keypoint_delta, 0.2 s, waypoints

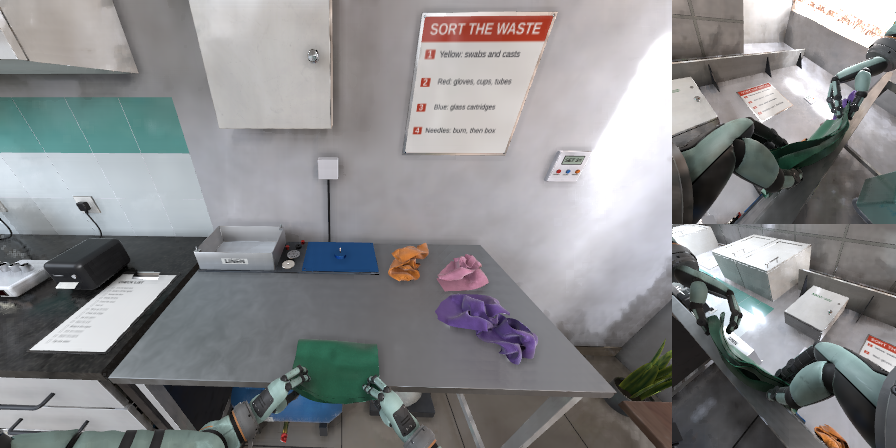R 77 589 263, -46 54 71, -29 -84 45, 3, tips 14 29 106, 20 43 106, 4 45 106. L -78 585 271, 60 58 55, -43 82 -39, 19, tips 13 -23 104, 18 -55 105, 4 -55 105. Base. Head 2 27. Camera 600, 0 49 87, 100 0 0

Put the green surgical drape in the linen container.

R500502500498497502501505498t501523491i496486494m500491496 L499502499503494502496508496t500496500i500505500m500505500 B500500500
